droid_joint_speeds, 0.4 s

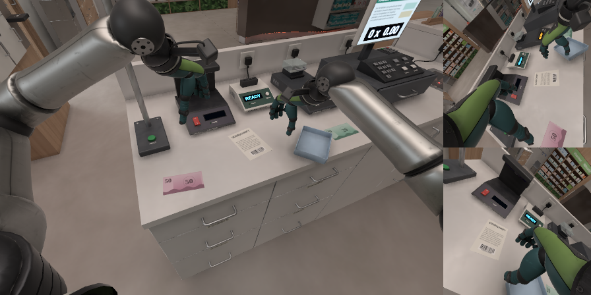R joints 76 10 -65 70 64 -69 8, 653 66 1055, 0 0 -100, 69 72 0, 70, tips 15 5 125, 21 90 126, 4 90 125, -12 90 122, -28 92 108. L joints 79 64 -52 125 70 -97 55, 474 266 1174, 0 0 -100, -100 -3 0, 96, tips 15 12 123, 21 -106 124, 4 -106 125, -13 -107 122, -28 -104 102. Camera 123 33 1453, 63 29 -72, 41 -91 0

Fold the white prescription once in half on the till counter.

[-0.09, -0.42, -0.02, -0.62, 0.13, 0.24, -0.59, 0.27, 0.000, 0.000, 0.000, 0.000, 0.000, 0.000, 0.000, 0.000, 0.000, 0.000, 0.000, 0.000, 0.000, 0.000, 0.000, 0.00, 0.00, 0.00, 0.00, 0.00, 0.00, 0.00, 0.00, 0.000, 0.000, 0.000, 0.000, 0.000, 0.000, 0.000, 0.000, 0.000, 0.000, 0.000, 0.000, 0.000, 0.000, 0.000]
